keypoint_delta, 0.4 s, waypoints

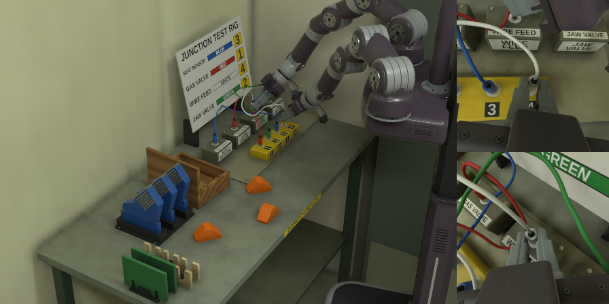R 100 1278 2444, -68 70 -21, -30 -1 96, 15. L 218 1295 2388, -52 71 47, 67 1 74, 14. Base. Camera 1381, 0 52 85, 100 0 0

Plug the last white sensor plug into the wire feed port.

R500500499496500514504500487 L501502499490499490509500511 B500500500
